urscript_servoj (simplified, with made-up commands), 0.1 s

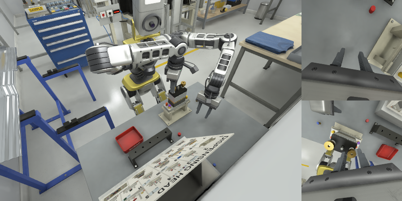R joints 129 25 -102 110 -55 84 45, 336 -50 235, 0 0 -100, 57 -82 0, 35. L joints 99 31 -106 98 -80 63 -12, 465 63 68, 6 -25 -97, -97 -25 0, 42. Torso joints 338. Base. Camera 722 -428 714, -58 36 -73, 57 82 -5
right: servoj([2.2559, 0.4321, -1.7845, 1.9241, -0.9568, 1.4617, 0.7831])
right: rq_move(175)
left: servoj([1.7297, 0.5464, -1.8504, 1.7022, -1.4036, 1.1066, -0.2129])
left: rq_move(157)
set_torso([0.338])
set_base([0.000, 0.000, 0.0000])

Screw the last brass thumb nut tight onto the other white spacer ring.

right: servoj([2.1850, 0.4448, -1.7089, 1.9221, -1.0016, 1.5159, 0.3457])
left: servoj([1.7294, 0.5459, -1.8502, 1.7009, -1.4026, 1.1070, -0.2139])
set_base([0.000, 0.000, -0.0001])
